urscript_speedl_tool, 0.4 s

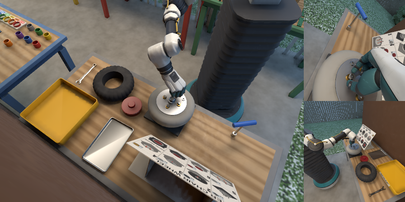R 106 748 491, 0 100 0, 73 0 -68, 9, tips 15 30 124, 15 64 125, 7 44 75, -10 41 66, -21 39 59. Base. Camera 887, -1 86 51, 100 1 0

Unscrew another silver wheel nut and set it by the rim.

speedl(in_tool([-0.002, 0.000, 0.002, 0.00, 0.00, 0.00]), a=5)
rq_move(230)
set_thumb([0.000, 0.000, 0.000])
set_index([0.000, 0.000, 0.000])
set_middle([0.000, 0.000, 0.000])
set_ring([0.000, 0.000, 0.000])
set_little([0.000, 0.000, 0.000])
set_base([0.000, 0.000, 0.000])
